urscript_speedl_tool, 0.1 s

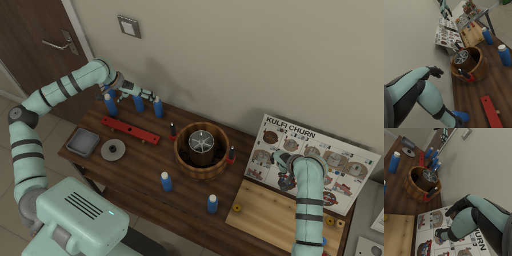R 245 1061 460, 0 100 1, -42 -1 91, 20, tips 13 16 105, 13 62 105, 6 37 62. L -247 1056 731, 0 100 1, -100 0 1, 81, tips 13 26 94, 18 -105 94, 4 -105 95. Base. Camera 1352, -3 86 50, 100 4 0

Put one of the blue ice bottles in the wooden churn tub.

speedl(in_tool([-0.001, 0.017, 0.002, 0.00, 0.00, 0.00]), a=5) # right
rq_move(191) # right
set_thumb([0.000, 0.000, 0.000]) # right
set_index([0.000, 0.000, 0.000]) # right
set_middle([0.000, 0.000, 0.000]) # right
speedl(in_tool([-0.016, 0.006, 0.009, 0.00, 0.00, 0.00]), a=5) # left
rq_move(0) # left
set_thumb([0.000, 0.000, 0.000]) # left
set_index([0.000, 0.000, 0.000]) # left
set_middle([0.000, 0.000, 0.000]) # left
set_base([0.063, 0.096, -0.42])
